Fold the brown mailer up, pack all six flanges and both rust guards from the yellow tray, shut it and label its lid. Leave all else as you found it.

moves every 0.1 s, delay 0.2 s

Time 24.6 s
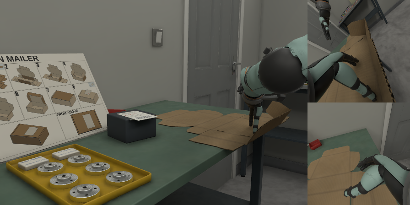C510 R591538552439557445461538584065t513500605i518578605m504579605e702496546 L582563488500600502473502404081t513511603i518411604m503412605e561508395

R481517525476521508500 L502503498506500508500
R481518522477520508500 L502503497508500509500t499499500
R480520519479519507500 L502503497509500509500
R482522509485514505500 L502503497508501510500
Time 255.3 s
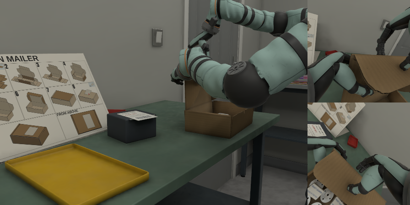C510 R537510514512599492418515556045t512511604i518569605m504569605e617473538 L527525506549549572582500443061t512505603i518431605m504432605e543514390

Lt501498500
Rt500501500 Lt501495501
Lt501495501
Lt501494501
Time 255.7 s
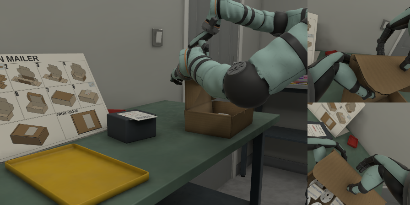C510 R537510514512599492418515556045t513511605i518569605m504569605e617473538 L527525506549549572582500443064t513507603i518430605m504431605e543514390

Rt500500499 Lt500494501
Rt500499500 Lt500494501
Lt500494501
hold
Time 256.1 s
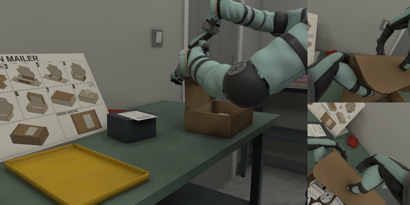C510 R537510514512599492418515556045t513511605i518569605m504569605e617473538 L527525506549549572582500443060t513503604i518430605m504431605e543514390

Lt500495500
hold
Rt500499500 Lt499496500
Lt499497500
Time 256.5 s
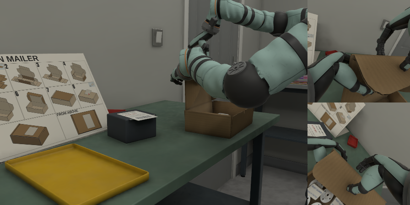C510 R537510514512599492418514556046t513510605i518569605m504569605e617473538 L527525506549549572582500443057t513500605i518430605m504431605e543514390

hold
Lt499498500
hold
hold
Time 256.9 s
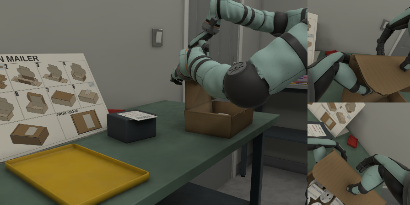C510 R537510514512599492418514556047t513510604i518569605m504569605e617473538 L527525506549549572582500443056t513498604i518430605m504431605e543514390

hold
Lt500499500
hold
hold
hold
hold
Lt500499501
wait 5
Lt500499500
hold
Rt500501500
Lt500499499
hold
hold
hold
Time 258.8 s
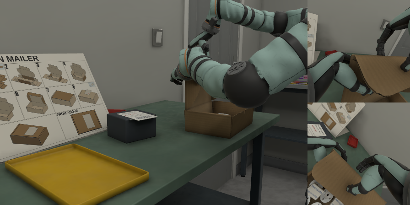C510 R537510514512599492418514556047t513509604i518569605m504569605e617473538 L527525506549549572582500443057t513500604i518430605m504431605e543514390

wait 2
L501498499
L501498497t500498501
L502498493
L502498489
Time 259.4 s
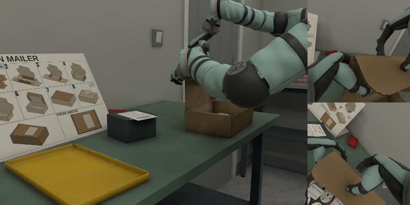C510 R537510514512599492418514556047t513509604i518569605m504569605e617473538 L527525506549549572582500443057t513500604i518430605m504431605e543514390

L500498483
Rt499502500 L496499477
L491498471t500499500
L487498467t500501500
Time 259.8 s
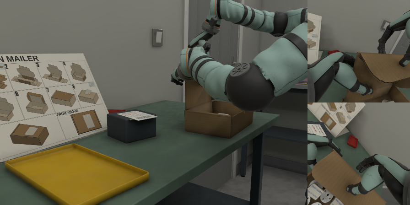C510 R537510514512599492418515556047t513509604i518569605m504569605e617473538 L527525500549549572582500443056t513499605i518430605m504431605e543515385

L483495461t500500499
L483492457t500499500
Rt500502500 L487492465t500497500
L492495478t500496500
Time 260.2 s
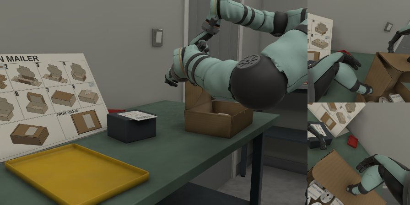C510 R537510514512599492418515556047t512509604i518569605m504569605e617473538 L519523482549549572583500444055t513498604i518430605m504430605e541509367

L497497490t500495500
Lt500495500
hold
Rt501502500
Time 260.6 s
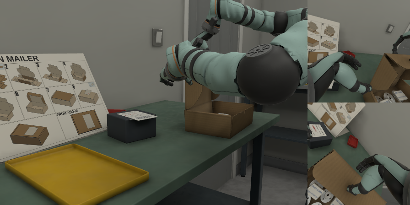C510 R537510514512599492418515556047t512510604i518569605m504569605e617473539 L517522475549549572582500443051t513494605i518430605m504430605e541507362

hold
hold
R506503498499501499500 L498499496498499506500t500495500i500505500m500504500
R511507494498501498500 L495500492495499513500
R517511490498500498500 L492501487493499520500t500499500i500501500m499500500
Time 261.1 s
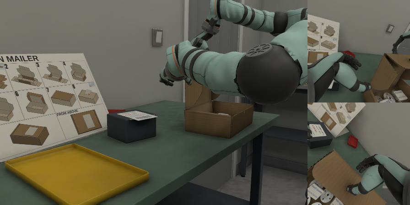C510 R537510514512599492418515556047t512510604i518569605m504569605e617473538 L517523475549550572582501443049t513492605i518430605m504431605e541507362

R522514486499500498500 L490501483491498526500t500493499i500504499m500503500
R524516485500500500500 L489502481490498528500t500499500i500501500m500501500
R524519485502500503500 L489503482491498529500t500495500i500504500m500502500
R522520486504500506500 L489505482491498529500t500502500i500499500
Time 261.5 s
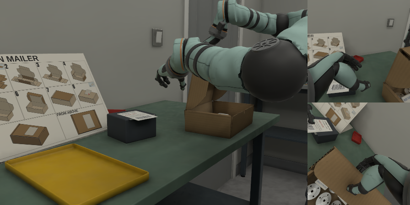C510 R545515509515598490419519556046t513510604i518569605m504569605e620474540 L511524469527571565580521444039t513486604i518435605m503434605e542505358

R521522487506500509500 L488504483490498528500
R520525487509500512500 L487504483490497528500
R519525487511500514500 L487504483491497528500t500501500
R516520489510500514500 L490504486492498523500
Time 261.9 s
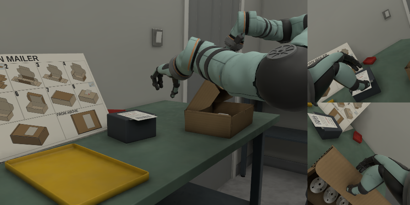C510 R554524503504600497418505557048t513509604i518569605m504569605e625480543 L505527460491584554567545441039t513486604i518435605m503435605e546508353

R511515492507500512500 L494502490494499516500
R506509496504500507500t500504501 L497501495497499508500
hold
Rt500505500
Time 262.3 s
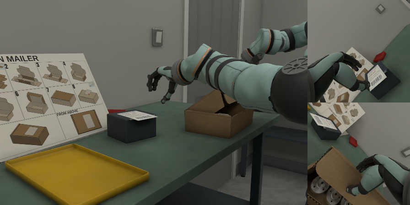C510 R559532499486599509419484556049t513508604i518569605m504570605e628488543 L500529454464582544553557437040t513487604i518435605m503435605e550512350

Rt500506500i500497500m500498500
R500500501501500501500t501508499i500495500m500497499
R502502500502500503500
R504506498504500505500i500497500
R506511497506500508500
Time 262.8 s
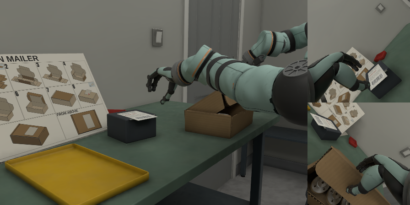C510 R560532499485598510419482556048t512508605i518568605m504569605e628490543 L499529454464582544553557438040t513487604i518435605m503435605e551513350

R507514495507500511500m500498500
R509514494507500510500t500507500
R510512494505500506500
R511509495499500499500t500506500
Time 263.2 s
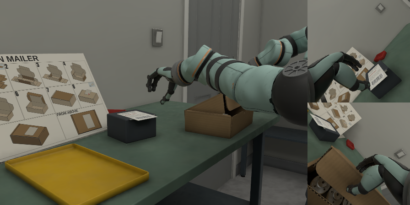C510 R562537497472594519422467553048t513509604i518568605m503569605e630498541 L499529454464582544553557438040t513487604i518435605m503435605e551513350

R511507496494500492500t500505500
R508507498491500487500t500503500
R505508499490500485500t500497500i500501500m500499500e499491504
R503510499492500489500e498493502
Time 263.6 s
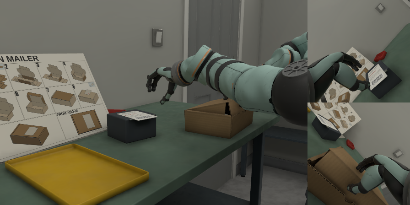C510 R566541495475595517422469554043t513513605i518568605m504570605e632500540 L499529454464582544553557438040t513487604i518435605m503435605e551513350

R501496500503500504500e501503499
hold
hold
hold
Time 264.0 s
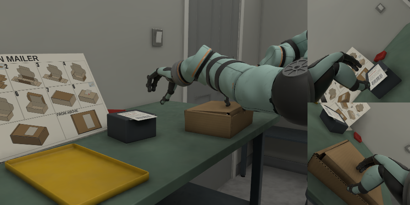C510 R567543495483598512419479555046t513510605i518568605m504569605e632499541 L499529454464582544553557437040t513487604i518435605m503435605e551513350

hold
R502507500496500496500 L501498500
R504515500493500492500 L502497500500500501500
R505512499495500494500
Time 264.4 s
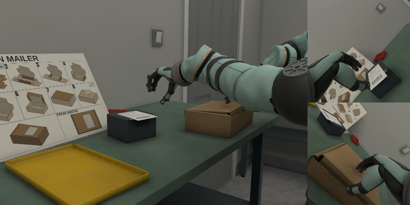C510 R567543495483598512419480555046t513510604i518569605m504569605e632499541 L499529454464582544553557438040t513487604i518435605m503435605e551513350

R505506498498500497500
R504502498499500499500
hold
hold
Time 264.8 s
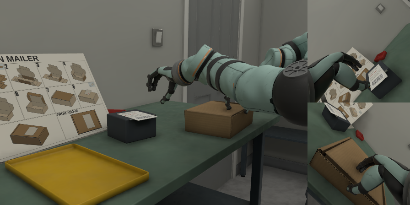C510 R568548494491599506418489556048t513510604i518570605m504571605e633500541 L500529454463582544553557438040t513487604i518435605m503435605e551513350

L501498500
Ri500498500m500496500
hold
R502500500t500505500i500495500m500495500 L501502501501500501500
R502496500 L500508502504500503500
R502489503499497500500m500495500 L499518503508500507500
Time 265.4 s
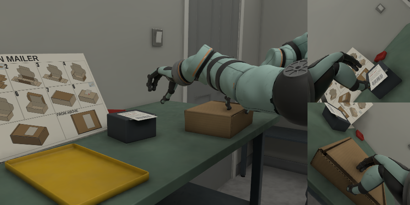C510 R568548494491599506418489556048t513510604i518570605m504571605e633500541 L499529454463582544553558438040t513487604i518435605m503435605e551513350

R503481510500492500500t500504500i500495500m500495500 L497530505513500511500
R506479523500484500500t500504500i500495500m500495500 L496535507514500512500
R509481540500475501500t500504500i500495500m500495500 L494532509511500510500
R511483550500468501500t500504500i500495500m500495500e560449533 L493523511506500506500
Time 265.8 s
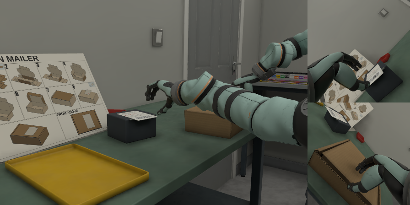C510 R569542497491599505413489549036t513515605i518564605m504565605e635496544 L497539456454570555545572447040t513487604i518435605m503435605e561524353

R511482552500464501500t500504500i500495500m500495500 L493513513
R510482546499467501500t500504500i500494500m500495500 L493506511
R508484538499473502500t500504500i500494500m500495500 L494502506
R507487531499478501500t500505500i500494500m500495500e514459500 L495499503
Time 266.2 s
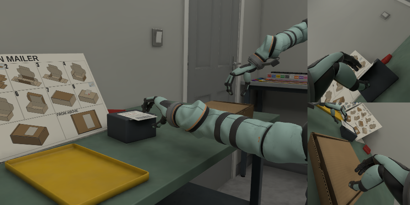C510 R573536518489599500401489503026t513520605i518558605m504559605e657476557 L494547461450562561539579452040t513487604i518435605m503435605e570535365

R506488527499481501500t500505500i500494500m500495500e502458498 L496499503
R503489524500485502500t500505500i500494500m500495500 L497499502
R501493518500490502500t500505500i500494500m500495500 L498499502
R501496509t500505500i500494500m500495500
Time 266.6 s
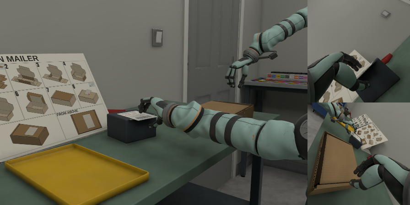C510 R576530532487599495406486469013t513526605i518550606m504552605e666456557 L491548463450562560539579453040t513487604i518435605m503435605e568534369

Rt500505500i500494500m500495500
Rt500505500m500495500
R501499498t500505500i500497499m500495500
Rt500505500m500496500
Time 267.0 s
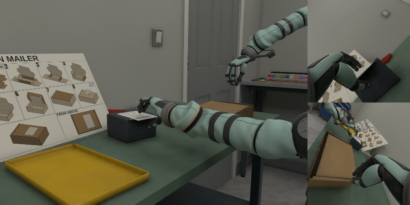C510 R576529535487599494407485466001t513531605i518543606m504546605e667457557 L491548464450562560539579452040t513487604i518435605m503435605e568534369

Rt500504499i500497499m500499500
Rt501512495i499492497m500497498 L500499499
R500499499t502520491i498486494m500494497
Rt503523488i498483492m501493496 L500498499
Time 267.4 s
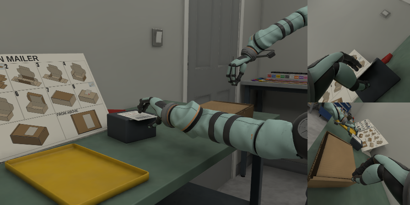C510 R576530534487599494407486466000t513535604i518542605m504543605e667457557 L491548464450562560539579452040t513487604i518435605m503435605e568534369

hold
Rt503518491i497487493
Rt504519491i498486493m500494497
Ri498486493e501505501
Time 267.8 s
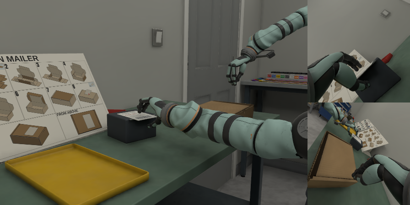C510 R576530534487599494407486466000t511540602i518540605m505542604e667457557 L491548464450562560539579452040t513487604i518435605m503435605e568534369

R501499498e506517501
R501499498500499500500m499493496e510528502
Re511529501
Re510532500
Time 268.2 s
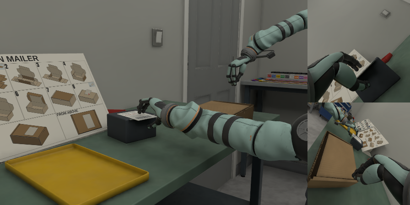C510 R576529534487599494407486465000t511541603i518540605m504542605e670463558 L491548464449562560539579452040t513487604i518435605m503435605e567534369

Re508534498
Rt505517491e506538496
Re505539494
Re503541492
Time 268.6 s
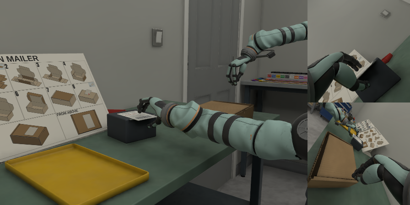C510 R576530534487599494408486465000t511541602i518539604m502541604e674478557 L491548464450562560539579452040t513487604i518435605m503435605e567534369

R500498499e501543489
Re498544486
Re495546482
Re490548477
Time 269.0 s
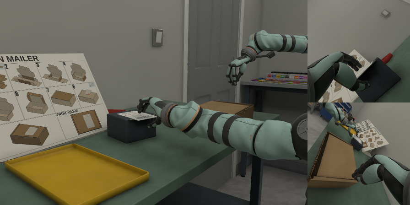C510 R576530534487599494408486465000t511541602i518539604m502541604e675496553 L491548464450562560539579452040t513487604i518435605m503435605e567534369

Re490537480
R500498499
R500498499501500500500
hold
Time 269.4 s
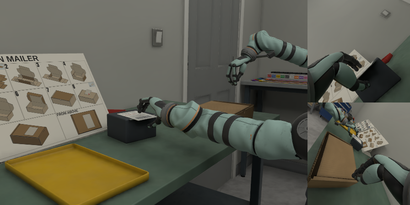C510 R576530534487599494407485465000t511541602i518539604m502541604e672510546 L491548464450562560539579452040t513487604i518435605m503435605e567534369

hold
Lt500495500i500505500m500505500
hold
Lt500495500
Lt500496500i500504500m500505500
